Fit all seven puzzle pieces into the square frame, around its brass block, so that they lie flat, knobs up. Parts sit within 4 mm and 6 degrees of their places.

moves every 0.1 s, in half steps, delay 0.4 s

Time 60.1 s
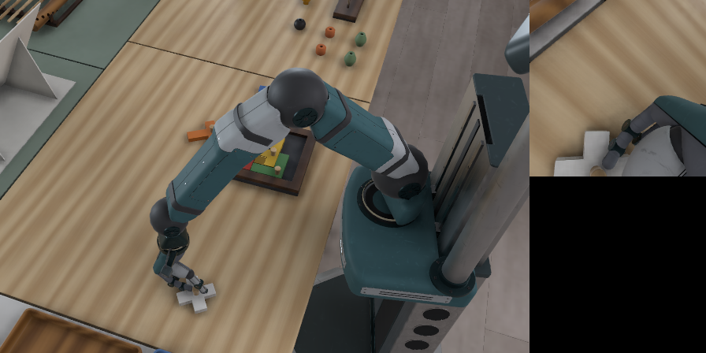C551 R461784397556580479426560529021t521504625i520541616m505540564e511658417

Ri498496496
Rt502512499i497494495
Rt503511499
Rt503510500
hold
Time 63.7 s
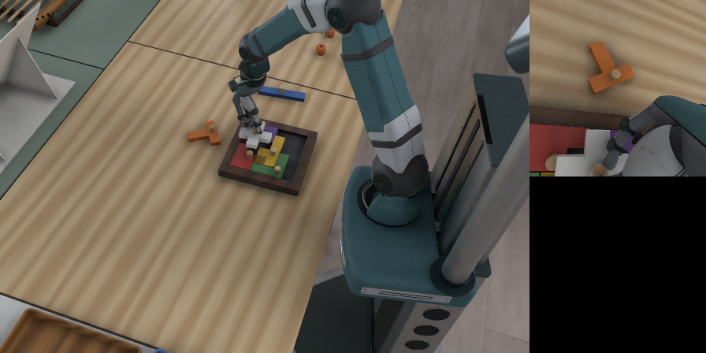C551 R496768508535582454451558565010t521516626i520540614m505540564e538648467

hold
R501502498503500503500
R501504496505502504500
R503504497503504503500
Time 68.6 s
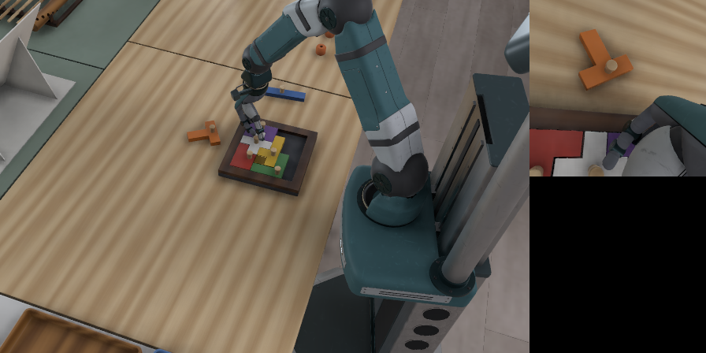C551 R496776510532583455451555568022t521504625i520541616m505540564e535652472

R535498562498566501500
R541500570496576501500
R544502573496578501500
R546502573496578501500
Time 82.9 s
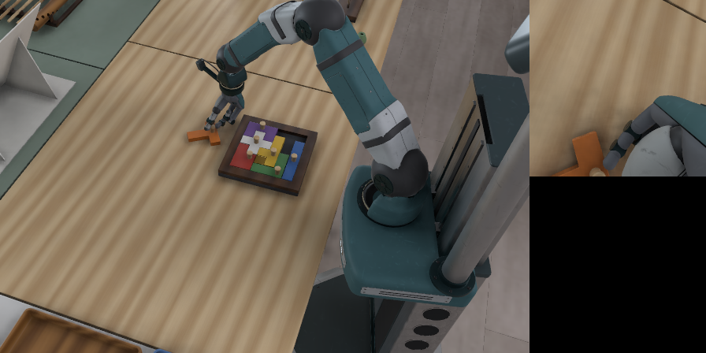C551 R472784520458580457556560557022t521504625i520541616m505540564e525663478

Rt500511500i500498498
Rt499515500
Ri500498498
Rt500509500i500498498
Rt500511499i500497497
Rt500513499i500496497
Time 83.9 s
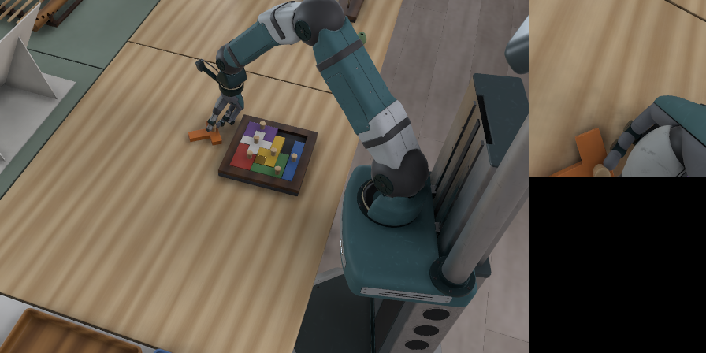C551 R471784520458580457556560557011t520515625i520540614m505540564e524663478

hold
R500488500
R500474500
R500458500
R502446501
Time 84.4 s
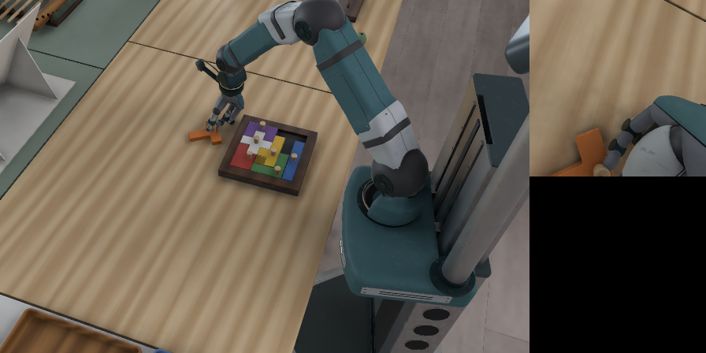C551 R471784520458580457556560557010t521515625i520540612m505540564e525663478

R506442500500496500500
R515446498500490500500
R532462498500480500500
R546480500502470501500
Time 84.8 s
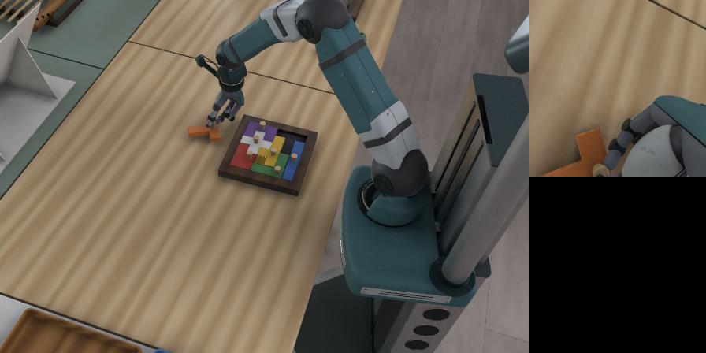C551 R472779520458580457556560557009t522516626i520540613m505540564e526661476

R561492498502460501500
R569496497502454501500
R571498497504454501500
R573500498504454501500
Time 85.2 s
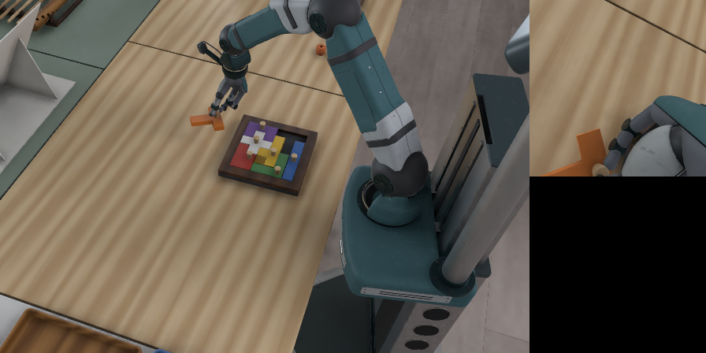C551 R475768520461580454552560561009t523516626i520540613m505540564e531655473

R574500496504454501500
R572500495502454499500
R572500495502454499500
R572500495504454499500
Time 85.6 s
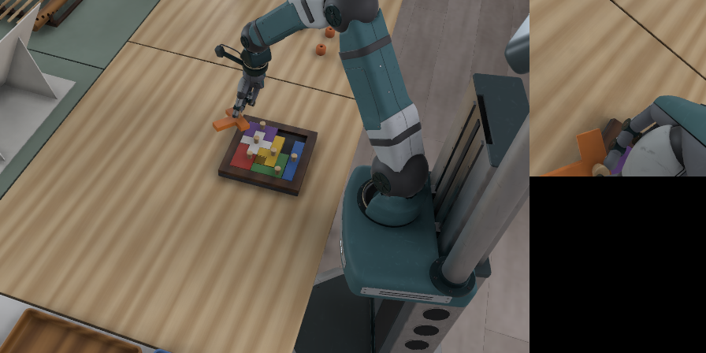C551 R489767519476581446530559575009t523516626i520540613m505540564e538650471

R568500494504456499500
R562500494502460499500
R549504495502468499500
R536508498502478499500
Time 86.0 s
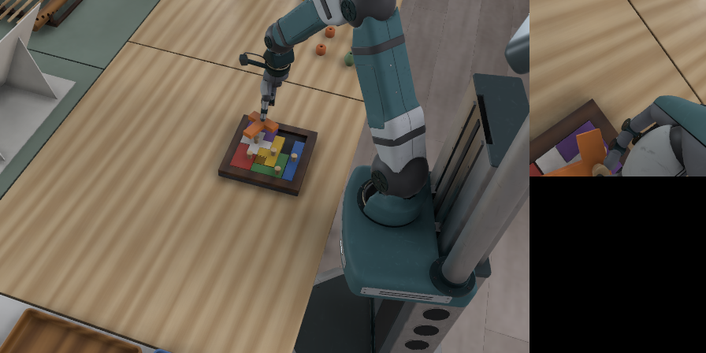C551 R506767518495582443503557582009t523516626i520540613m505540564e545647470

R521510500501488498500
R508510500
R500506500500498500500
hold
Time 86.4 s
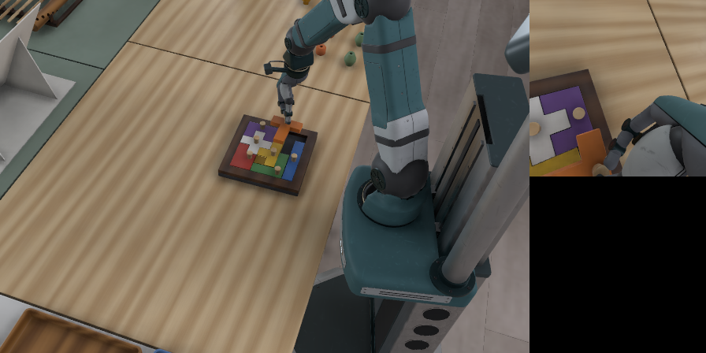C551 R519768517511584447480555581009t523516626i520540613m505540564e551644468

hold
hold
R501502498500502500500
R502504494500504500500
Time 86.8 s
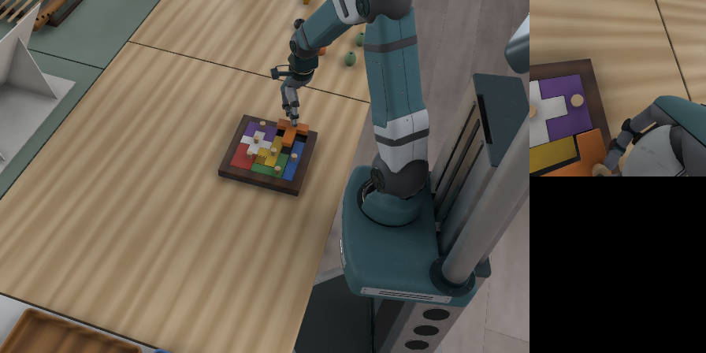C551 R522769517515584448475554580009t523516626i520540613m505540564e551645469

R501506496
R500510500
R500516500
R500518500
R500518500
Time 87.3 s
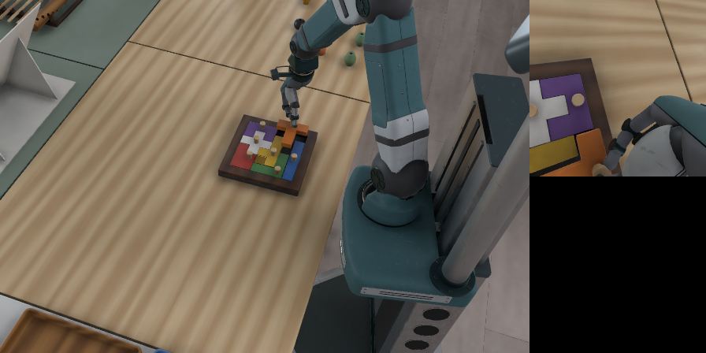C551 R522770517514584448476554581009t523516626i520540613m505540564e551644469

R500514500
R500510500
R500508500
R500506500
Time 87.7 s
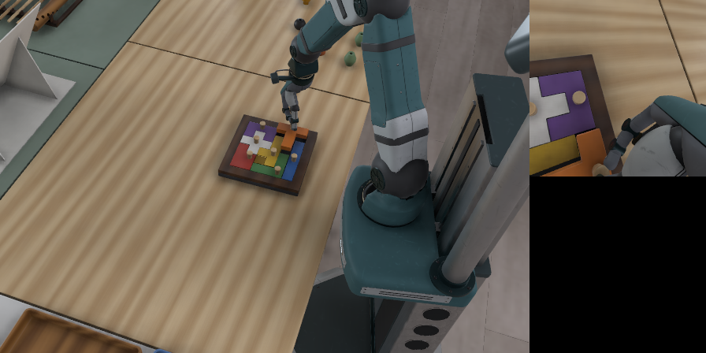C551 R522773517514584447476554581009t523516626i520540613m505540564e550646471

R500506500
hold
hold
hold
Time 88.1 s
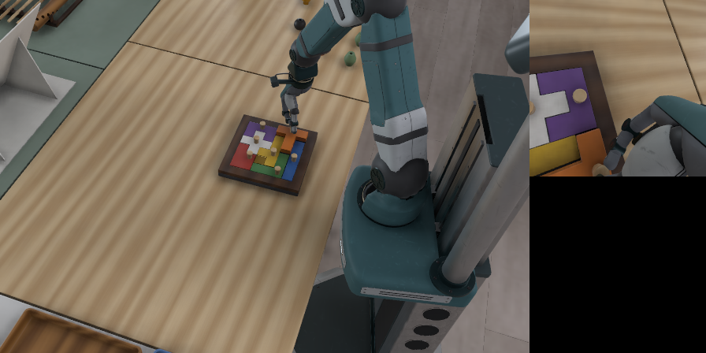C551 R522775517514584448476554581009t523516626i520540613m505540564e550647472

hold
R498500501
R496500501
R498502499500498500500
R500506500
R500508500
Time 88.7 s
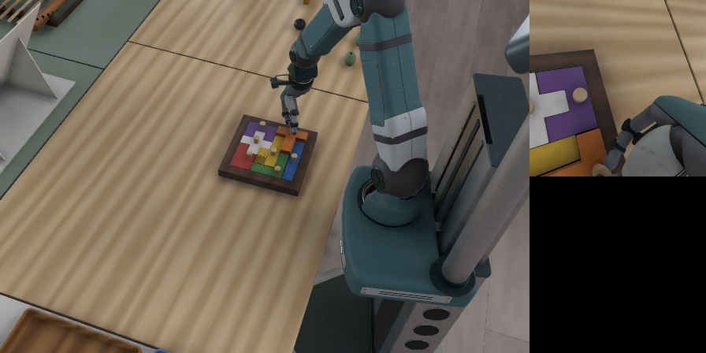C551 R522776517514584448476554581009t523516626i520540613m505540564e549647473

R500510500
R500510500
R502508501
R500504500
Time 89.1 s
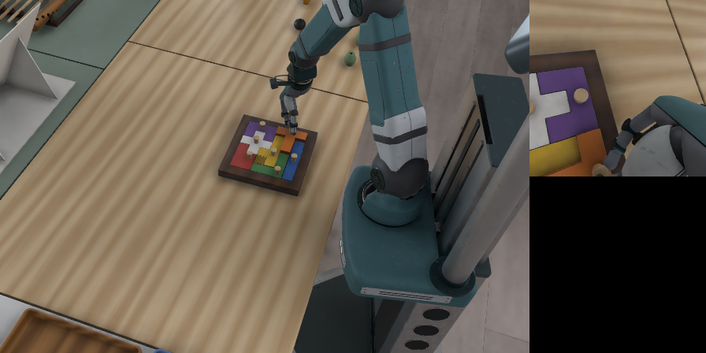C551 R522777517514584448476554580009t523516626i520540613m505540564e549647473

hold
hold
Rt499499500i500499500
Rt502485499i500502502
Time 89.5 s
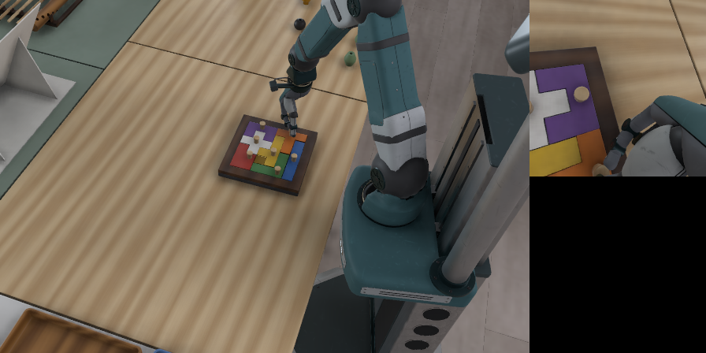C551 R522779517514584448476554580009t523516626i520540613m505540564e548648474

Rt503485499
Rt504486499i500503503
Rt500492499
Rt497499500i500500501
Rt496502500i500499500
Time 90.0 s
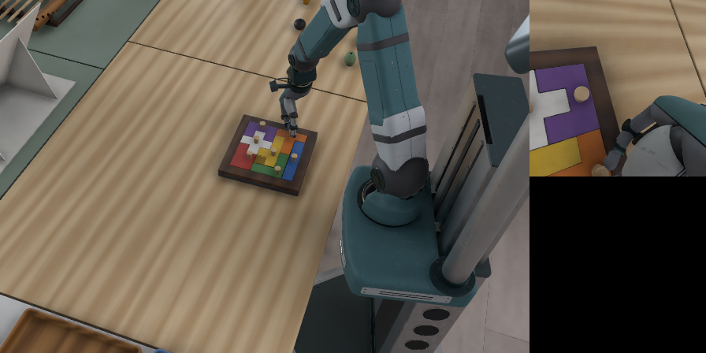C551 R522779517514584448476554581016t523509625i520541614m505540564e548648475

Rt497504500
Ri500499500
Rt499503500
hold
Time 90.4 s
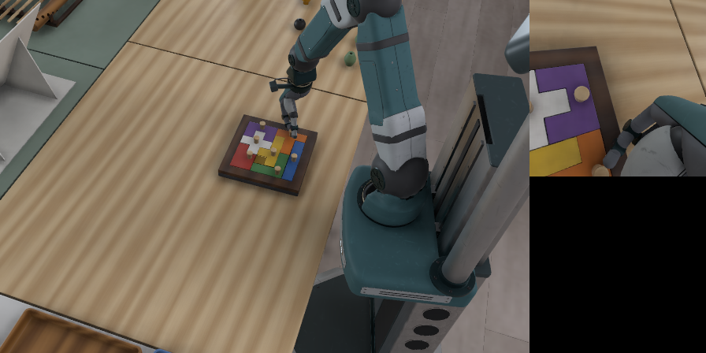C551 R522779517514584448476554580026t524500625i520543616m505540564e548648475

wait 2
R499490502
R499478504
R501462504
R502448499
R508438486496502499500
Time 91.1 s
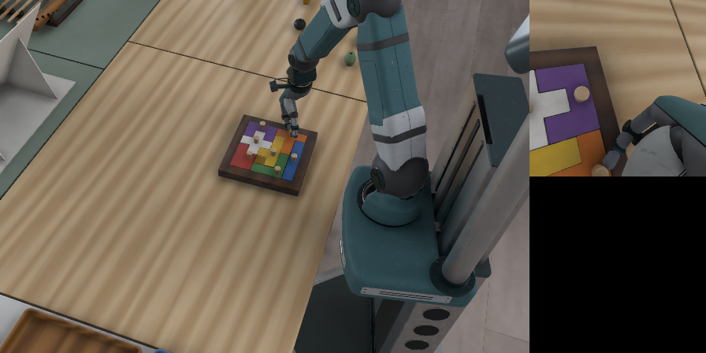C551 R522779517514584448476554580021t521504625i520542616m505540564e548648475

R514434471495502496500
R521436460493500496500
R525442455491500495500
R521454462493500496500
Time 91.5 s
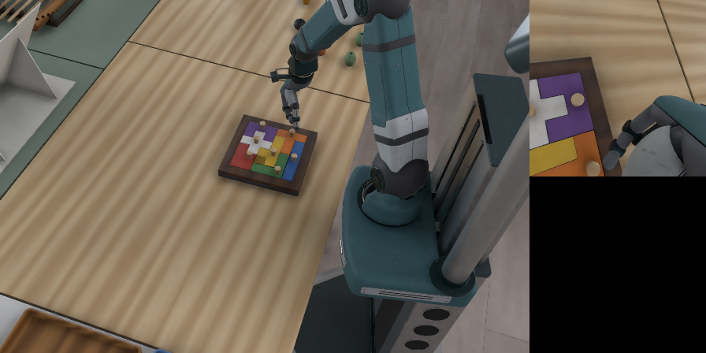C551 R522770517514584448476554581021t521505625i520541616m505540564e551645470

R513470475495500496500
R505486489
hold
R500500500498500499500
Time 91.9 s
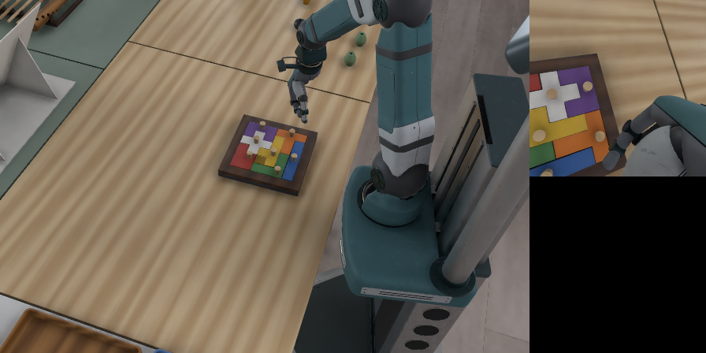C551 R527757508515581444478558578021t521505625i520541616m505540564e556639458

hold
R500498500t494509500i501518507m500498516
R500492500t494497500i501545510m499525553
R500484500t495484499i500553509m499558559
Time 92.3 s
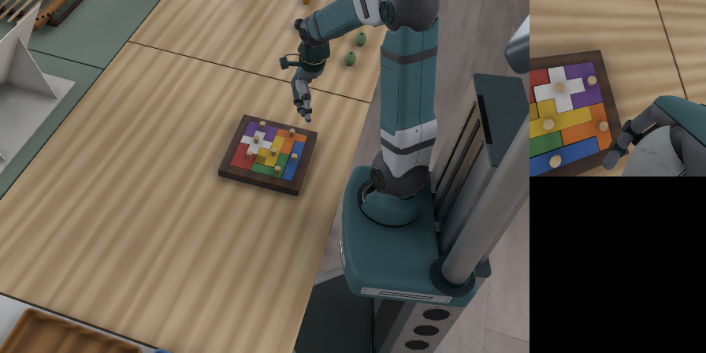C551 R528754506516580442478560577021t521505625i520541616m505540564e559637454

R500474500t498480498i500543502m499568541
R500470500t500485498
R500474500i500512498
R500480500
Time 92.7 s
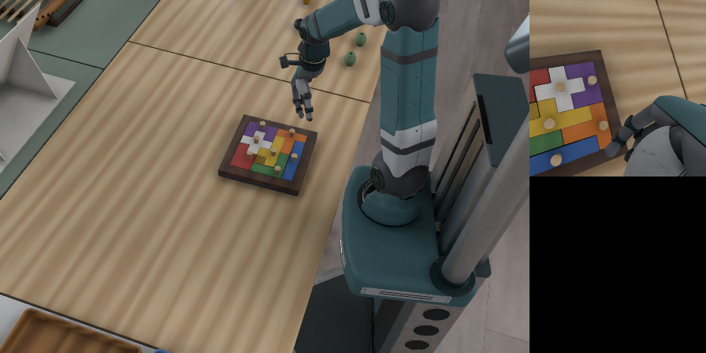C551 R528753506516580442478560577036t516506625i521570626m505544600e559637454

R500488500m500502500
hold
hold
hold
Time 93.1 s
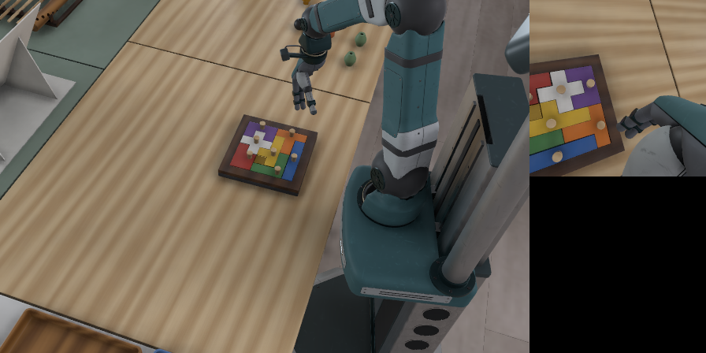C551 R528747506516580442478560577096t515487623i521604625m504605625e560636451

hold
hold
hold
hold
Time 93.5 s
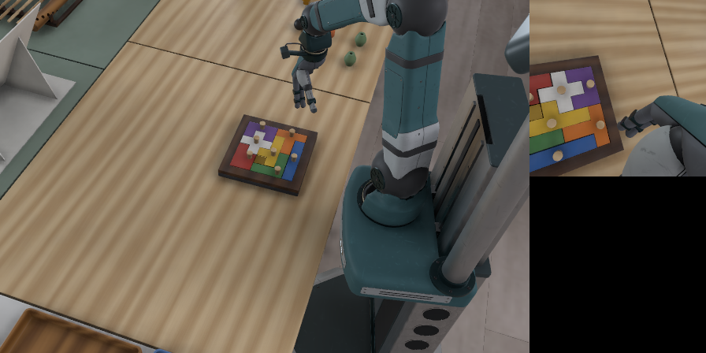C551 R528746506516580442478560577096t516487623i521605625m504607625e561636450

hold
hold
hold
hold
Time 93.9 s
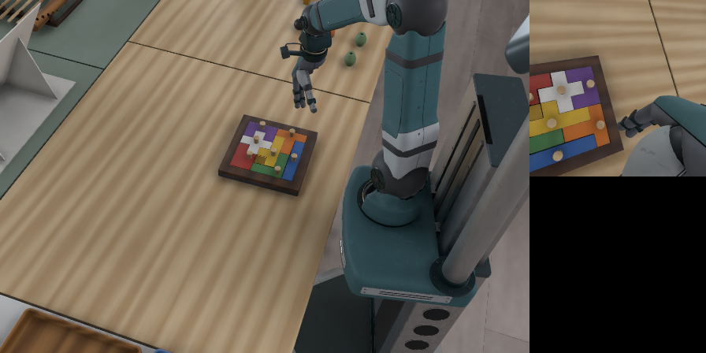C551 R528746506516580442478560577096t516487623i521605625m504607625e561636450

hold
hold
hold
hold
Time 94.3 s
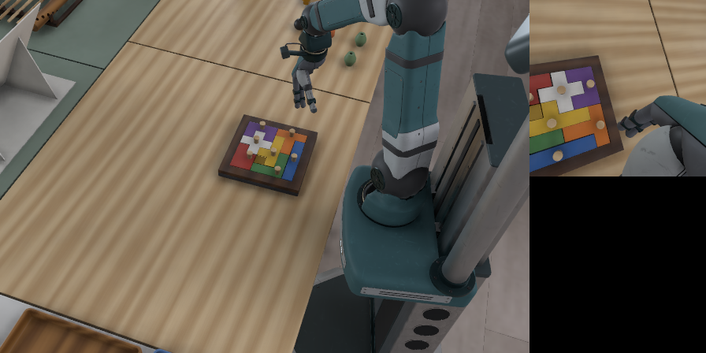C551 R528746506516580442478560577096t516487623i521605625m504607625e561636450

done
